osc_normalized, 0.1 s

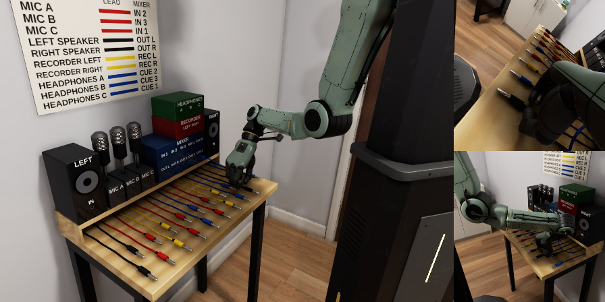R 405 159 12, 0 0 -100, -62 79 0, 5, tips 23 39 129, 24 74 131, 8 52 89, -14 48 80. Base. Camera -464 469 539, 88 -25 -39, -27 -96 2

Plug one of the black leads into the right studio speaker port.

[0.000, -0.002, -0.024, 0.000, 0.000, 0.000, 0.92, 0.000, 0.000, 0.000, 0.000, 0.000, 0.000, 0.000, 0.000, 0.000, 0.000, 0.000, 0.000, 0.000, 0.000, 0.000]
